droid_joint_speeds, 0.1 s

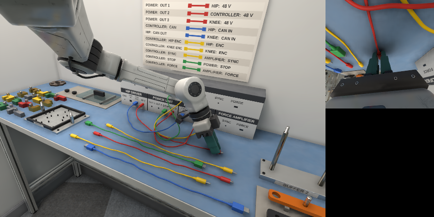R joints -49 66 112 91 -86 -47 45, 758 -143 18, 4 -50 -87, 100 9 -1, 12. Torso joints 529. Base. Camera 218 -197 407, 81 39 -44, 46 -89 4

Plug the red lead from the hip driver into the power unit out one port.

[-0.07, 0.14, -0.07, 0.27, 0.07, -0.07, -0.31, 1.00, 0.000, 0.000, 0.000, 0.00]
